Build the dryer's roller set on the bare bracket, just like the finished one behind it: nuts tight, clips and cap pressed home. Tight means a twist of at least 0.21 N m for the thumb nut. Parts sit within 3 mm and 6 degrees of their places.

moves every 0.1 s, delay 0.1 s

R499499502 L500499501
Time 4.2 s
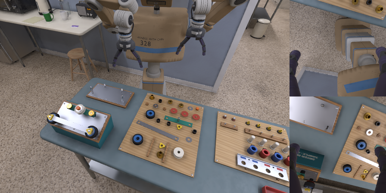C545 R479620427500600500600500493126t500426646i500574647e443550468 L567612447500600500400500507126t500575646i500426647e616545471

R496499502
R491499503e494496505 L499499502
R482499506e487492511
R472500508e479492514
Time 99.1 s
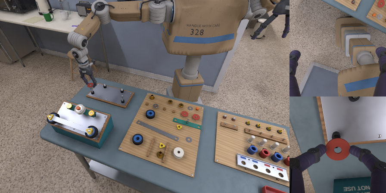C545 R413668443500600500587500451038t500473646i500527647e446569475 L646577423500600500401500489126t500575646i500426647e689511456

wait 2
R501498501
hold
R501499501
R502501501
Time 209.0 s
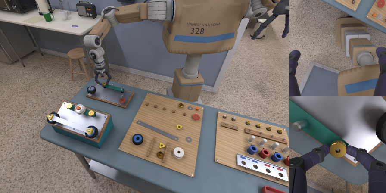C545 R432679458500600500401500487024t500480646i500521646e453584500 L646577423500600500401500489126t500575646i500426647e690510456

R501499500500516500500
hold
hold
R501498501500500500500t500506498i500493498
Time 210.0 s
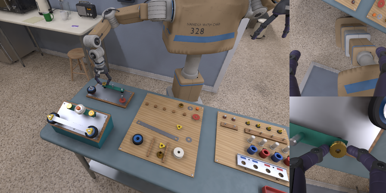C545 R432679458501600500400501508031t500476646i500524646e453585500 L646577423500600500401500489126t500575646i500426647e690510456

hold
hold
hold
hold
Ri500501500
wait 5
R501499501500495500500
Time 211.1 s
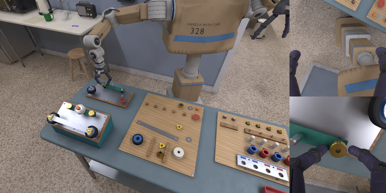C545 R432679458501600500400501508035t500474646i500526646e453585500 L646577423500600500401500489126t500575646i500426647e690510456

R501499501500483500500
R500498501500474500500
R500498500499471500500
R501498501499470500500
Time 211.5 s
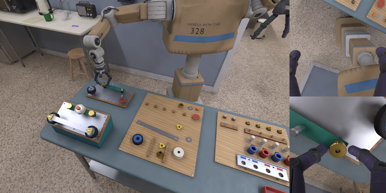C545 R432679458500600500405501468035t500474646i500526646e452582499 L646577423500600500401500489126t500575646i500426647e690510456

R502498501500470500500
R501499500500470500500
R501499501500470500500
R501498501500470500500
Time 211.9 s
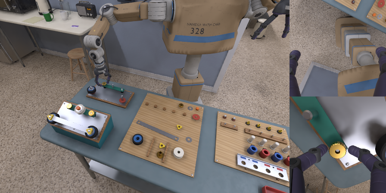C545 R432679458500600501426501433035t500474646i500526646e451578498 L646577423500600500401500489126t500575646i500426647e690510456

R500498501500470500500
R500498501499469500500
R501498501499469500500
R501498501500470500500
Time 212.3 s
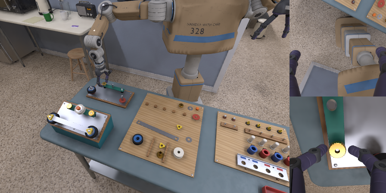C545 R432679458500600500469500405035t500474646i500526646e450574496 L646577423500600500401500489126t500575646i500426647e690510456

R501498502500470500500
R501499501500470500500
R501499501500470500500
R501498502500470500500
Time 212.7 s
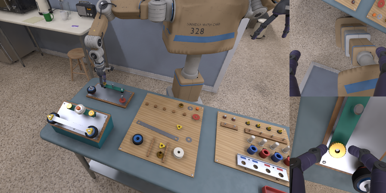C545 R432679459500600501515501401035t500474646i500526646e449571493 L646577423500600500401500489126t500575646i500426647e690510456

R500498501499470501500
R500498501499470501500
R501498501500469500500
R502498501500469500500
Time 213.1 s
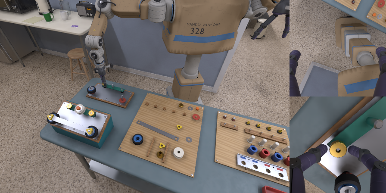C545 R431679459500600500558500419035t500474646i500526646e448568492 L646577423500600500401500489126t500575646i500426647e690510456

R501499501500470500500
R501499501500470500500
R501498502500470500500
R501498502500470500500
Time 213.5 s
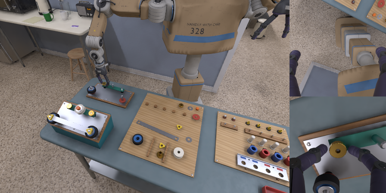C545 R431679459500600500588500453035t500474646i500526646e448565489 L646577423500600500401500489126t500575646i500426647e690510456

R501498501500470500500
R501498500500470500500
R501499501500475501500
R501499501500486501500
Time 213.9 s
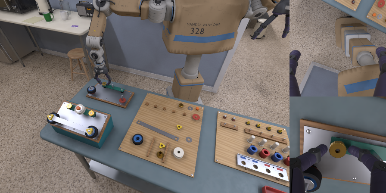C545 R431679459499600500600501491035t500474646i500526646e447563487 L646577423500600500401500489126t500575646i500426647e690510456

R501498501
hold
hold
hold
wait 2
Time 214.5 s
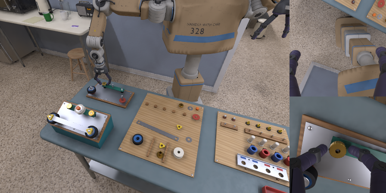C545 R431679459499600500600501492035t500474646i500526646e447563487 L646577423500600500401500489126t500575646i500426647e690510456

Rt500505500i500495500
R500498501
Rt500505500
Rt500505500i500495500
R501499501t500501500i500499500
Rt500504498i500495498
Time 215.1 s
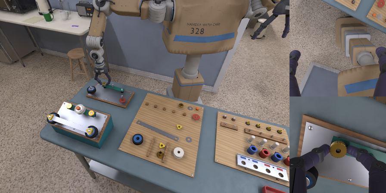C545 R431679458499600500600501492025t500480646i500521646e447563487 L646577423500600500401500489126t500575646i500426647e690510456

Rt500507497i500490496
Ri500490497
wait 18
R501498501499506500500
R501498501499522500500
R501498501500534500500
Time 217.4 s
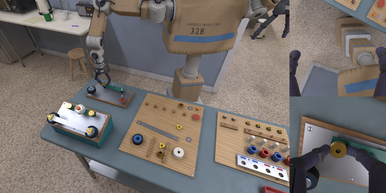C545 R431679459499600500596501471024t500480646i500521646e447563487 L646577423500600500401500489126t500575646i500426647e690510456

R501498501500538500500
R501498501500539500500
R501498501500539500500
R501498501500539500500
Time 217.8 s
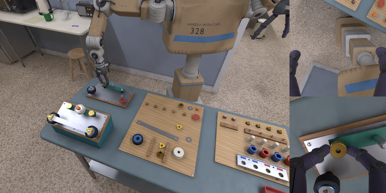C545 R431679459499600500569501427024t500480646i500521646e448565489 L646577423500600500401500489126t500575646i500426647e690510456

R501498501500540500500
R502498501500540500500
R501499501499539500500
R501498501499538500500
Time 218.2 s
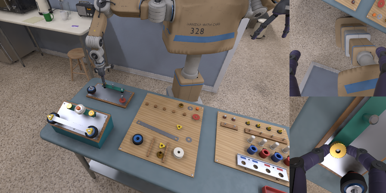C545 R432679459500600500508500400024t500480646i500521646e448567491 L646577423500600500401500489126t500575646i500426647e690510456

R501498501500539500500
R501499501500539500500
R501498501500539500500
R501498501500539500500
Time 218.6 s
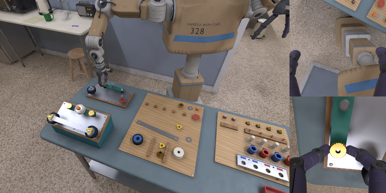C545 R432679459500600501457501410024t500480646i500521646e448569492 L646577423500600500401500489126t500575646i500426647e690510456

R501499501500539500500
R501498501500539500500
R501498501500539500500
R501499501500539500500
